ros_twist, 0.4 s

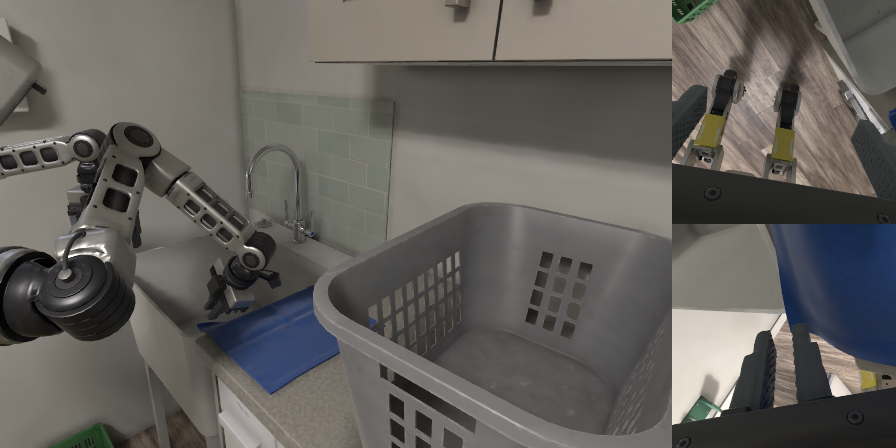R 356 -269 939, 21 57 -79, -71 -47 -53, 14. L 402 -41 1080, 0 0 -100, 0 -100 0, 110. Camera -403 -555 1436, 93 2 -36, 2 -100 1

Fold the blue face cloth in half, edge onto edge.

right_twist: {linear: {x: 0.005, y: 0.006, z: 0.028}, angular: {x: 0.02, y: 0.00, z: -0.03}}
right_gripper: {position: 0.022}
left_twist: {linear: {x: 0.000, y: 0.000, z: 0.000}, angular: {x: 0.00, y: 0.00, z: 0.00}}
left_gripper: {position: 0.110}
